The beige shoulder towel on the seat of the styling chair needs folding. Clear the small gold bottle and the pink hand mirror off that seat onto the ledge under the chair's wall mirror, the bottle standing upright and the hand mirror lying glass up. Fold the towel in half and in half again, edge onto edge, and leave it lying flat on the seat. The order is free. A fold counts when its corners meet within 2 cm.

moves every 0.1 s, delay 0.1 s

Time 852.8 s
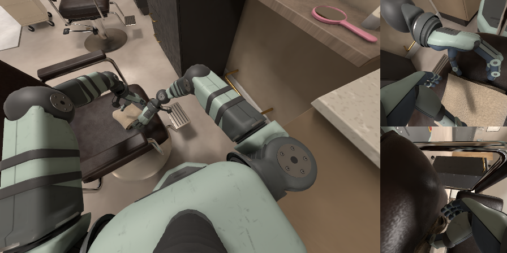C564 R434652333431571510471486405054t512506604i518573605m503573605r489573602e509573328 L427646349463590479420457458081t513516600i518405601m503404602r489404599e430554289

R499506502 L502507493
R500504501 L499505494500500500500
Rt501500501 L499506494
Rt503499501 L499507496
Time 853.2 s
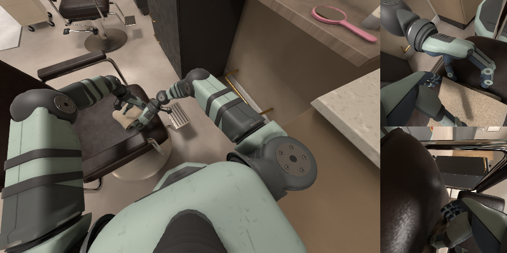C564 R434654334431571511471486405053t511507604i518573605m503573605r489573602e509576328 L427649347464590477420457458081t513516600i518405601m503404602r489404599e429555289

L499508498
L500505498
Rt504499500 L500502497
L500502496
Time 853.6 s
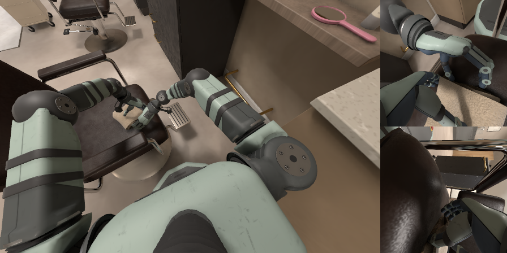C564 R433654334430571511471486405053t511507605i518573605m503573605r489573602e509576328 L427651347464591478419458458081t513516600i518405601m503405602r489404599e428556289

L501502496
Rt505498500 L501502495
L501502495
Lm502499501
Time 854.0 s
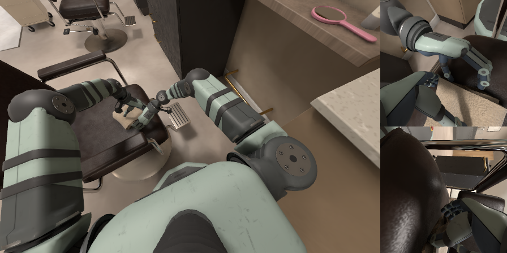C564 R433654334430571511471486405054t511507605i518573605m503573605r489573602e509576328 L427651346464591478420458458081t513516600i518405601m502404602r489404599e428555289

Rt505498500
L500502497
Lm502500500
hold
R501501500
R501501501 Lm502501501
R501501502
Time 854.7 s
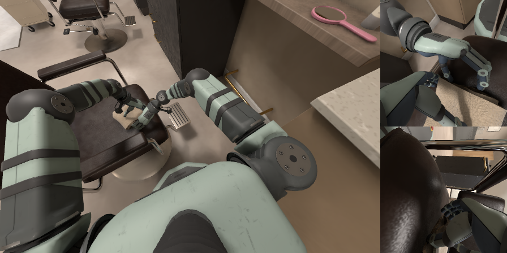C564 R434654334430571511471486405054t513506604i518573605m503573605r489573602e509576329 L427651346464591478419458458081t513516600i518405601m503404601r489404599e428555289

R501501502
R501501502
R501501502
R502498501
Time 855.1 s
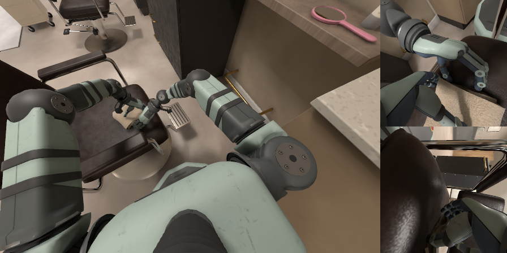C564 R434654335430571511471486405053t513507604i518573605m503573605r489573602e509577329 L427651346464591478419458458081t513516600i518405601m504404602r489404599e428555289

R502495499t503496500i500501500m500501500r500501500
R503492497t502496500 Lm500501501
R504491495t499497500i500502500
R504491494t497500500m500501500r500501500 Lm500501501
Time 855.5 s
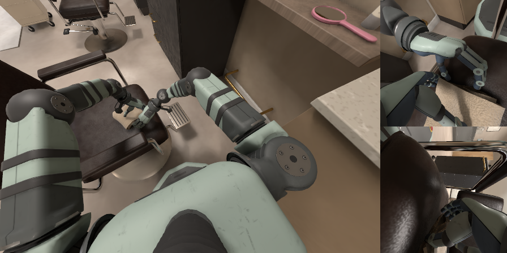C564 R435652335431571511471486405057t516503605i518573605m503574605r489574602e509573329 L427651346465591478419459458081t513516600i518405601m504404602r489404599e428555289

R504492494
hold
hold
hold
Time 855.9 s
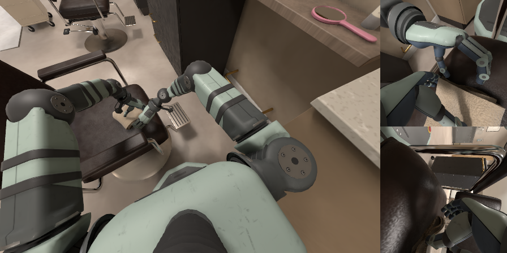C564 R436649333431571511471486405058t513504604i518574605m503574605r489575602e509569329 L427651346465591478419459458081t513516600i518405601m504404602r489404599e428555289

L500500498
L500498499m500502501
L500497501
L500495503
L503493506m500500499
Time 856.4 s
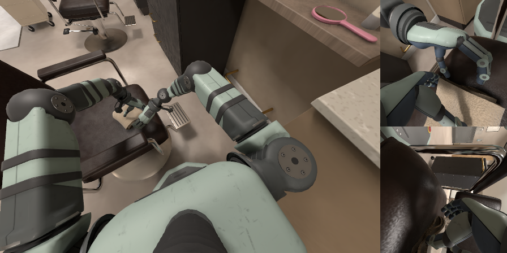C564 R436650333431571510471486405058t513504604i518574605m503574605r489575602e509569329 L427650346464591477420458458081t513516600i518405601m504405603r489404599e429555289

L505493509m500499499
L504496508503500502500
L502498505507500504500
L501499502509500505500
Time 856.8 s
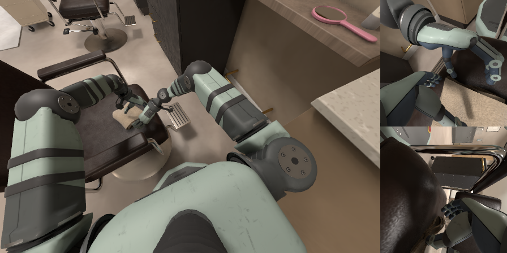C564 R436650333431571510471486405058t513504604i518574605m503574605r489575602e509569328 L429648349462590480420457457081t513516600i518405601m504405602r489404599e431554289

L501500501508500505500
L500500501
hold
hold
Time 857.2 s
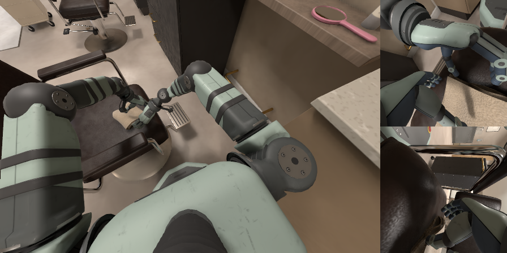C564 R436649333431571510471486405058t513504604i518574605m503574605r489575602e509569329 L428648351457590488423457453081t513516600i518405601m504405602r489404599e432551289

hold
R512481501499503498500 L500486499
R522465504497506496500 L498472500501500500500
R521463507495509494500 L496466499502499499500
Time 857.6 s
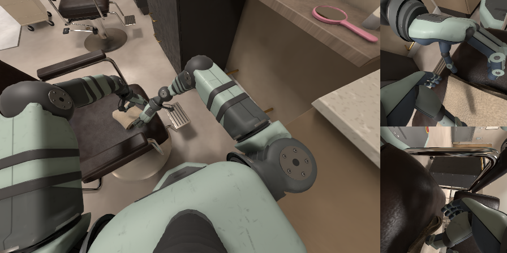C564 R441642334433573512467485407058t513504605i518574605m503574605r489575602e511559329 L428642351457590489423457453081t513516600i518405601m504405602r489404599e432547288

R514473509493512493500 L493470497501497498500
R508480512493514492500 L485474495502496496500e483486488
R505484512493514491500 L480478492503495495500e477488486
R503485512493514491500 L477481489503493494500e475489484
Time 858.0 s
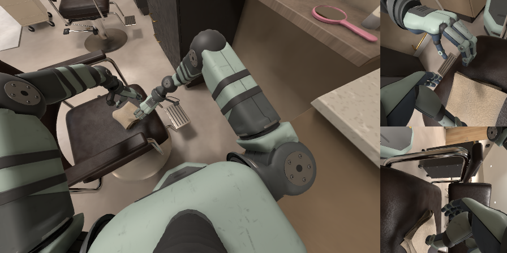C564 R445633339445582516448481417058t513504604i518574605m503574605r489575602e514547327 L422631349463592489423463448081t513516600i518405601m504405602r489404599e425539282

R503486512493514491500 L476483489503492494500
R503487512493514491500 L475486489503492494500
R503487512493514491500 L474488488504492494500
R502487512493514491500 L474488487504492493500
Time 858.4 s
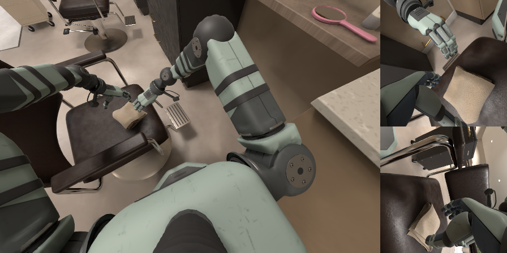C564 R447627345463591517427482434058t513504604i518574605m503574605r489575602e515541325 L411625344474596490428474436081t513516600i518405601m504405602r489404599e415535274

R502487513493514491500 L474487487504492493500
R503487513493514491500 L474487488504492493500
R503487513493514492500 L474488488503492494500
R503488513493514492500 L474488488503492494500
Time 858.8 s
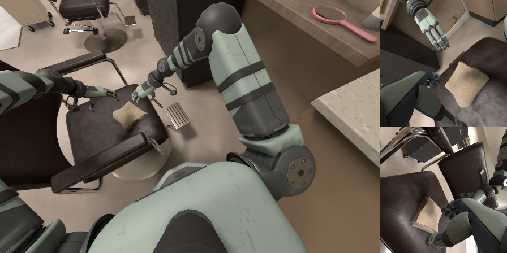C564 R448623350476596513414486450058t513504604i518574605m503574605r489575602e517536324 L401620339484598493433483427081t513516600i518405601m504405602r489404599e406534265

R503488513493514491500 L475488488504492494500
R503487513493514491500 L474488487504492493500
R503487512493513492500 L475488487504492493500
R503488513493514492500 L474488488504492494500
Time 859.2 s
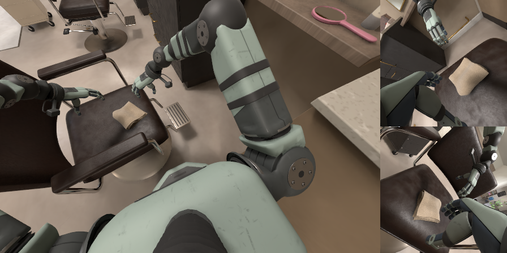C564 R450618356492599506405494470058t513504604i518574605m503574605r489575602e518534323 L390616334494600497442494419081t513516600i518405601m504405602r489404599e398534256

R503489512493513492500 L476489489503493494500
R502493507496508495500 L486493493502496496500
R502497502 L496497497
R501499500500500500500
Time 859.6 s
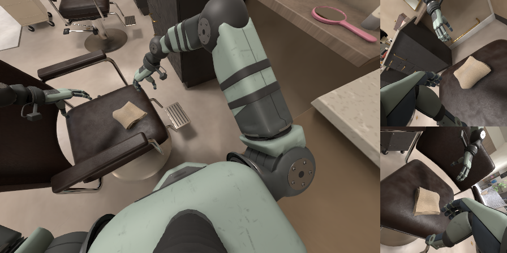C564 R451615359500600500401500483058t513504604i518574605m503574605r489575602e518533323 L384613331500600500447500415081t513516600i518405601m504405602r489404599e394536251

hold
hold
hold
hold
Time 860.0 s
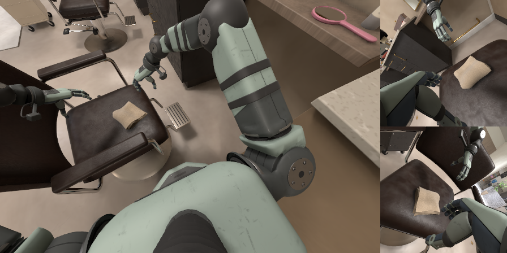C564 R451615359500600500401500483058t513504604i518574605m503574605r489575602e518533323 L384613331500600500447500415081t513516600i518405601m504405602r489404599e394535251

hold
hold
hold
hold
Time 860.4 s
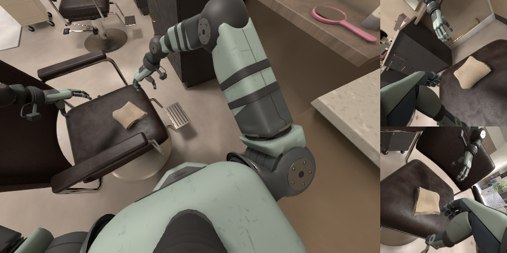C564 R451615359500600500402500483058t513504604i518574605m503574605r489575602e518533323 L384613331500600500447500415081t513516600i518405601m504405602r489404599e394535251

hold
